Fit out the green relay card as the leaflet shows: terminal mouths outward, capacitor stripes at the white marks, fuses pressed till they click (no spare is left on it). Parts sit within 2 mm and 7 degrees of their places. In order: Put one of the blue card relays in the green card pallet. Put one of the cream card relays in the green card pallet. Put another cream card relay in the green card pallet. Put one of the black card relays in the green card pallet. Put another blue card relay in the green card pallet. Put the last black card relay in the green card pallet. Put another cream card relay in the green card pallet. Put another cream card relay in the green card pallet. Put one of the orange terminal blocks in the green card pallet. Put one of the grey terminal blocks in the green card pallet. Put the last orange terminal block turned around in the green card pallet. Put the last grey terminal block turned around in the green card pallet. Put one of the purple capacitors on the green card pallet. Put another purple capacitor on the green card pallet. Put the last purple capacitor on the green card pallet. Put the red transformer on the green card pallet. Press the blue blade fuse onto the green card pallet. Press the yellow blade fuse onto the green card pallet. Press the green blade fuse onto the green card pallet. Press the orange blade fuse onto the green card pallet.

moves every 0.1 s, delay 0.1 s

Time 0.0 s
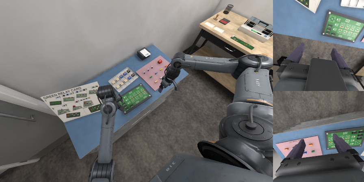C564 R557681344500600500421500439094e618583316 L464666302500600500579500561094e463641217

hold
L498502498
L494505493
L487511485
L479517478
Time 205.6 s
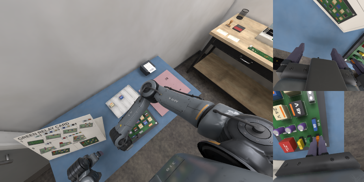C564 R484713247500600500558500418018e520613304 L434698219500600500567500574094e485647146

hold
hold
hold
R500494500
R500487500
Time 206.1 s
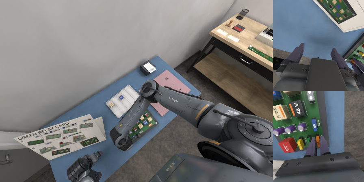C564 R484712247500600500557500418016e520613305 L434698219500600500567500574094e485647146

R501476498e495488505
R503466495e488477506
R507463490e480468504
R510467487500500500540e477466499
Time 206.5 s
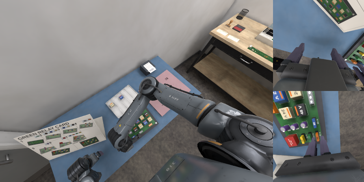C564 R485700245499600500557500418016e515603307 L434698219500600500567500574094e485647146

R509476489500500499540e482474497
R507486493500500499540e489484497
R503494496500500500540
R501499499500500500540
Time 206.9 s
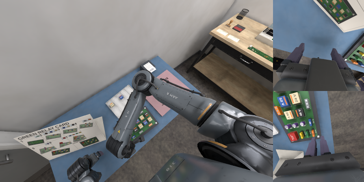C564 R489691241499600500557500418030e509595306 L434698219500600500567500574094e485647146

R500500500500500500540
R500500500500500500540
R500500500500500500538
hold
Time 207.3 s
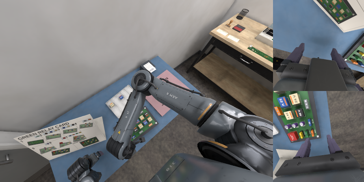C564 R489691241499600500557501418060e509595306 L434698219500600500567500574094e485647146

hold
hold
hold
hold
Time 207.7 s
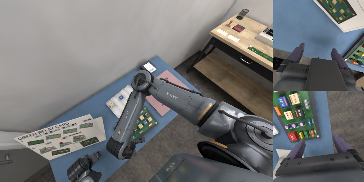C564 R489691241499600500557501418094e509595306 L434698219500600500567500574094e485647146

hold
hold
hold
hold
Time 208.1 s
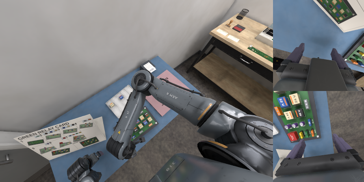C564 R489691241499600500557501418094e509595306 L434698219500600500567500574094e485647146

hold
hold
hold
hold
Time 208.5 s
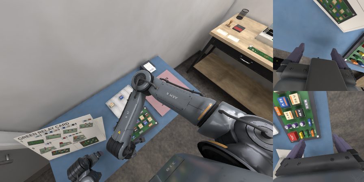C564 R489691241499600500557501418094e509595306 L434698219500600500567500574094e485647146

done
